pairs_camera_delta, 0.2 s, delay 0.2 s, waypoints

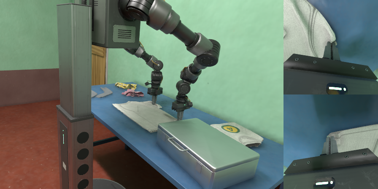R 232 155 1310, -4 95 32, -81 16 -56, 2. L 93 64 1627, -7 95 29, 81 -12 57, 3. Base. Camera 541, 8 -95 -29

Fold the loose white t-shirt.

R: position x=-1 y=-8 z=-2 rotation rx=+1.3 ry=+0.3 rz=-2.1 grip=-2 | L: position x=-1 y=-24 z=-7 rotation rx=+0.2 ry=-0.1 rz=+0.2 grip=-3 | base forward=+0 left=+0 turn_left=+0.1
